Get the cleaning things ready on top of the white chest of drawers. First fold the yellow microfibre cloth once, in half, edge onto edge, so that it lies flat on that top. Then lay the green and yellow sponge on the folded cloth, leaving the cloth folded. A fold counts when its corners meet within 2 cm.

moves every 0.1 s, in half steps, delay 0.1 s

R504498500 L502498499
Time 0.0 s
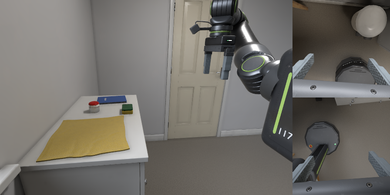C517 R564520387500600500489500599110e608469446 L471608242500600500489500599110e542572242

R502498499
R498498497498502501500
R492496493495506503500
R481494490491510505500
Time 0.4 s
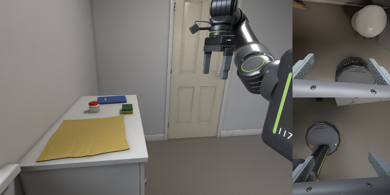C517 R564520387500600499491501600110e608469446 L471608242500600500489500599110e542572242

R471492489488514507500
R463488487484518509500
R454486484480522509500
R445484480477526508500
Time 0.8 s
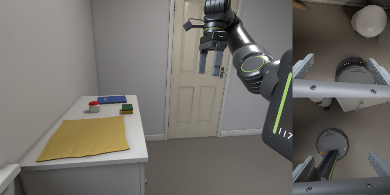C517 R556518384494599488503512599110e603472449 L471608242500600500489500599110e542572242

R436482481473532508500 L503500498
R427476481468536509500
R418474484464540506500
R409474489461546504500 L502498499
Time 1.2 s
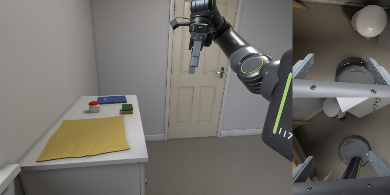C517 R540513380483594469526534590110e595477452 L471608242500600500489500599110e542572242

R402474493456550504500
R392474503450554501500e445564524
R383476515445558496500e447570520 L502498499
R378484527443562493500e456570516
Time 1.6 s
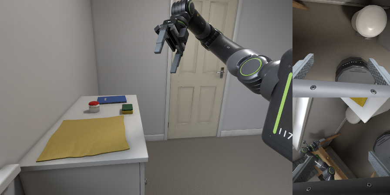C517 R516508380467579448556561556110e587486455 L471608242500600500489500599110e542572242

R375492543439566489500
R371502561435568486500
R370518580433570483500
R373540596429572480500
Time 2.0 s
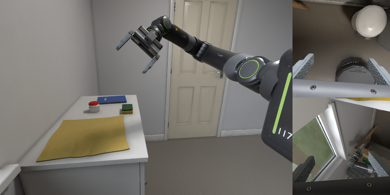C517 R486507391444555438576565490110e579500458 L471608242500600500489500599110e542572242

R378566614426574478500
R391590632425576476500
R406616644422576475500
R426628642415574479500
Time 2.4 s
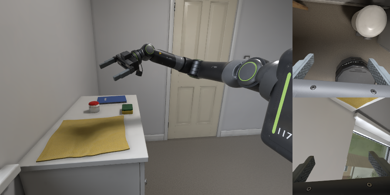C517 R459525418420535451558524422110e573522458 L471608242500600500489500599110e542572242

R445598618405566494500
R459514571401550516500
R471430530408534533500
R482386512419524539500
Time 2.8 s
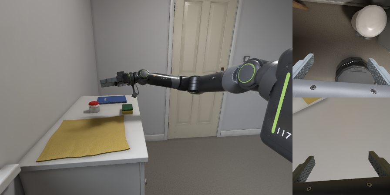C517 R447537440404505473522458412110e573543454 L471608243500600500489500599110e542572242

R492384518424520536500
R497402531424520531500
R500424541423520522500
R501448543424520515500
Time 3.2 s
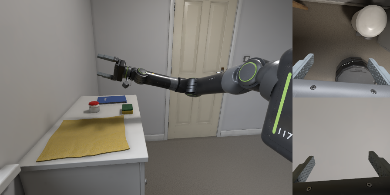C517 R444515445404471497526419447110e569546452 L471608242500600500489500599110e542572242

R501476543425520505500
R500500537426518498500
R499522526429516492500
R497546515429514485500
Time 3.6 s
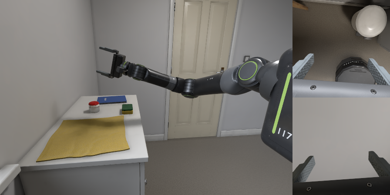C517 R443512455407477527523403497110e565547450 L471608242500600500489500599110e542572242

R496570509429514476500
R495596503429514467500
R497620495426514459500
R502638483427514452500
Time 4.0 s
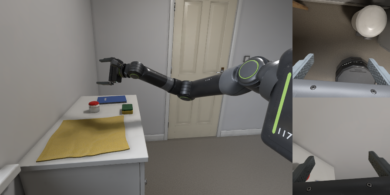C517 R442530457410516540505412548110e559549446 L471608242500600500489500599110e542572242

R510644465431512447500
R520638445435510445500
R530622431441504444500
R537598427448496444500
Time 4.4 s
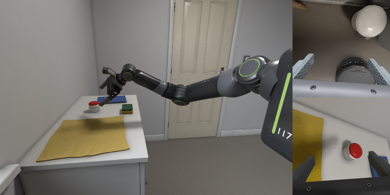C517 R444562448431568524482451586110e551553439 L471608242500600500489500599110e542572242

R541568438459488447500
R540536466472480454500
R534508499485476465500
R527490524494476476500
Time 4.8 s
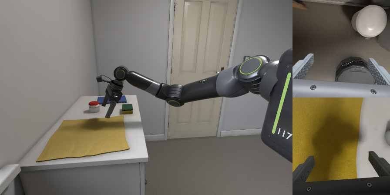C517 R452575437461592496460487591110e543552434 L471608242500600500489500599110e542572242

R524482530498476485500
R522480531499478489500
R521480529500480491500
R519480521499482494500
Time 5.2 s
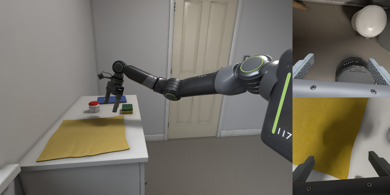C517 R456572444473596488444495582110e539544435 L471608242500600500489500599110e542572242

R517482518497486495500
R518484515498488497500
R515486510499488498500
R514488508497492499500
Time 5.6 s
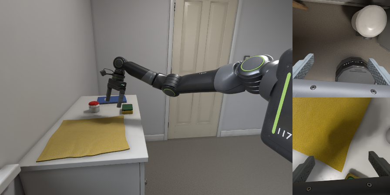C517 R459569449478596483434498575110e538539436 L471608242500600500489500599110e542572242

R510490506497494499500
R508494502499496498500
hold
hold
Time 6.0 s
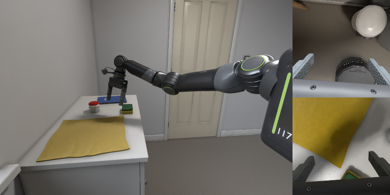C517 R461568450480596481431500572110e538537436 L471608242500600500489500599110e542572242

hold
hold
R505496497
R507494496
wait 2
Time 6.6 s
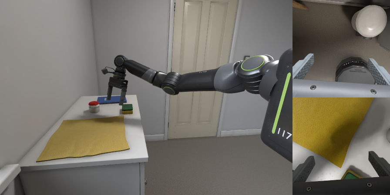C517 R461567450480596481431500572110e538537437 L471608242500600500489500599110e542572242

R511524496500500500460
R518548495500500500460
R519556496500500500460
R514554497
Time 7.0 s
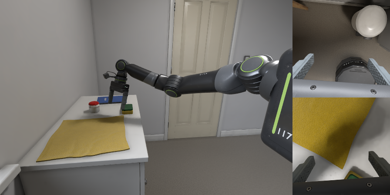C517 R463574449480596481431500572103e541541438 L471608242500600500489500599110e542572242

R508548498498500501460
R503538498501500502460
R503522498501500502464
R505506497500500500500
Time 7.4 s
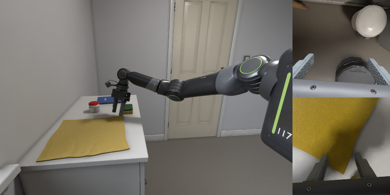C517 R464585449480596481431500572047e544546438 L471608242500600500489500599110e542572242

hold
hold
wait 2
R502500499500498500500
R502504499500494500500
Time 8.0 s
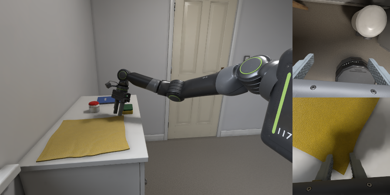C517 R464585449480596481431500572033e544547438 L471608242500600500489500599110e542572242

R503506498
R503508498501498502500
R503508498
R503508498
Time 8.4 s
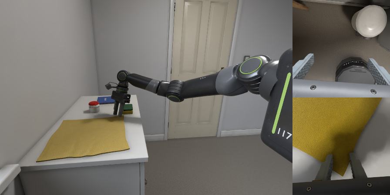C517 R464587450481596480429500570033e544547437 L471608242500600500489500599110e542572242

R503508498
R503508498
R503508498
R505510497
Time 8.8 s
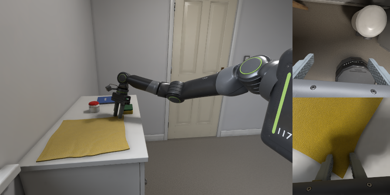C517 R464589450480596480429500570033e544548437 L471608242500600500489500599110e542572242

R503498498
hold
hold
hold
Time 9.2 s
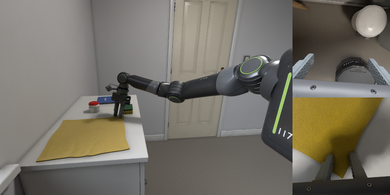C517 R464589450480596480429500570033e544548437 L471608242500600500489500599110e542572242

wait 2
R503502498
R504504495500500500490
R508502493500500500490
R509502492500500500490
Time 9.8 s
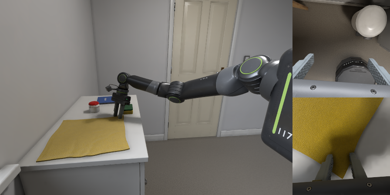C517 R464589449480596480429500570033e544548437 L471608242500600500489500599110e542572242

R509504492
R509502492500500500490
R510502490500500500490
R510504490500500500490
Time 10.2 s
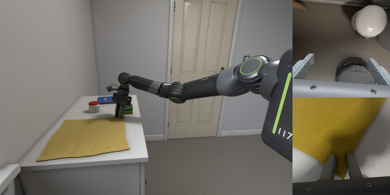C517 R466589448480596480429500570018e546549438 L471608242500600500489500599110e542572242

R508502493500500500493
R507502496499500498494
R507502496499500498493
hold
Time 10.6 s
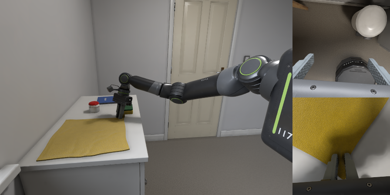C517 R467589447481596480429500570013e547550438 L471608242500600500489500599110e542572242

hold
R503502498
hold
hold
hold
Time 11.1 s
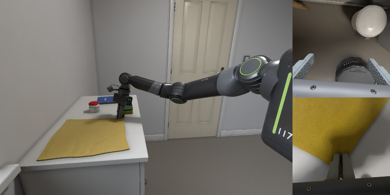C517 R467589447481596480429500570005e547550438 L471608242500600500489500599110e542572242

R502476492500504500500
R505446484497508499490
R507426471495514498500
R511424457493522495500
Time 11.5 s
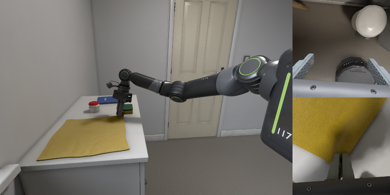C517 R467582445480596480432502573004e547548439 L471608242500600500489500599110e542572242

R514432447489528492500
R512446440486532492500
R512460440486534492500
R512468440486534492500
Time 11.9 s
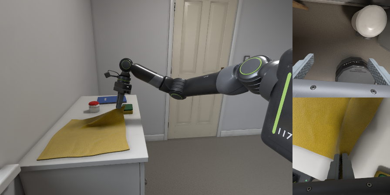C517 R469569433481595476450511586004e547545441 L471608242500600500489500599110e542572242

R511476439487534493500
R511484439487534493500
R511492439486532492500
R509496438486532492500
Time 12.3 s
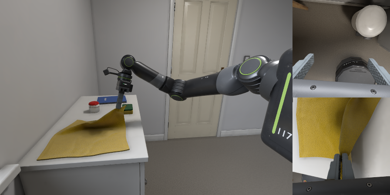C517 R471565420479594473475522594004e548547440 L471608242500600500489500599110e542572242

R507502439488534491500
R510510440488534491500
R510518440487534493500
R510526440487534493500
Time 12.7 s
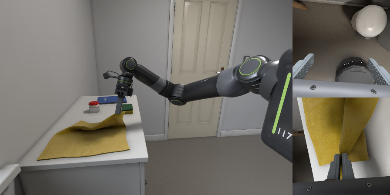C517 R472566407478593469501532595004e546552437 L471608242500600500489500599110e542572242

R513540442487532493500
R518552446487530493500
R515552462491522496500
R511542478495514496500
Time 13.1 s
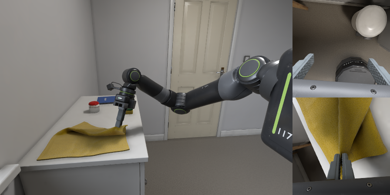C517 R475577395475591467525539588004e549562432 L471608242500600500489500599110e542572242

R508522489
hold
R503498498
hold
R503498496
R508502486498502501500
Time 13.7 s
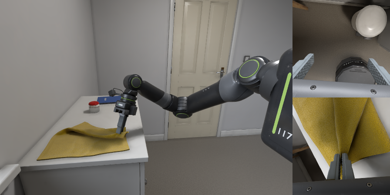C517 R476581393475591467529540587004e551566430 L471608242500600500489500599110e542572242

R515504473
R514508472499502503500
R511508478501502502521
R509506488500502500500
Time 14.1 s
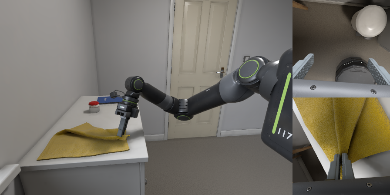C517 R478582389473590466530541586004e552569428 L471608242500600500489500599110e542572242

hold
R502498499
hold
hold
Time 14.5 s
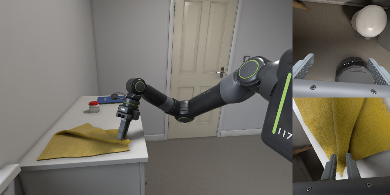C517 R478583387473590466530541586025e553571427 L471608242500600500489500599110e542572242

R503494498500500500508
R503472498
R500446500
R492430507502498503500
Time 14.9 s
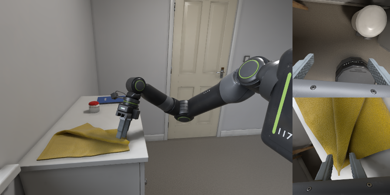C517 R478581387473590466531541586033e552569428 L471608242500600500489500599110e542572242

R482428517505494504500
R461448538510488506500
R442476553514484508500
R433494560515482510500
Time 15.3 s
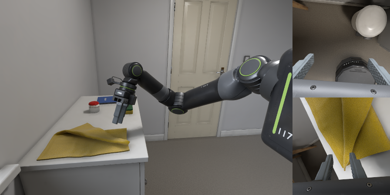C517 R473567392472591469525538589033e544560430 L471608242500600500489500599110e542572242

R430500564515482510500
R430502564516482512500
R430504564518482513500
R430504564518482513500
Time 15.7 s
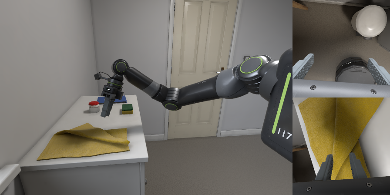C517 R457567406470592474509530595033e537554427 L471608242500600500489500599110e542572242

R430502562518482511500
R430502564518482511500
R431504561517482514500
R439510555516484512500
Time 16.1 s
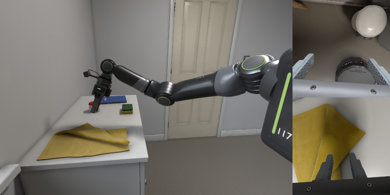C517 R441568421466592481494518598033e528545422 L471608242500600500489500599110e542572242

R448516547515486510500
R469526531510490506500
R491538512506496503500
R501532502
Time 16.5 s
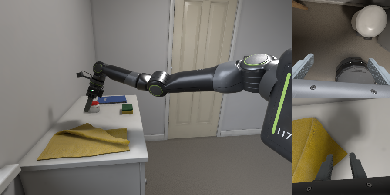C517 R429572432462591484482509598033e519532415 L471608242500600500489500599110e542572242

hold
hold
hold
hold
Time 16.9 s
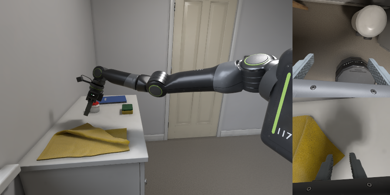C517 R428577432461591486482508598033e519533415 L471608242500600500489500599110e542572242

hold
R507498496
R509498495
hold
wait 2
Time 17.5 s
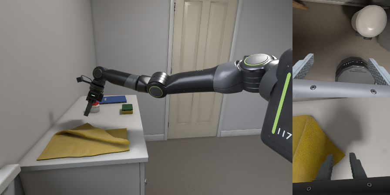C517 R429577432461591486482507598033e519534415 L471608242500600500489500599110e542572242

R503512494500506500500
R500530491500512500500
R500538491501512502500
R502536492503510501500
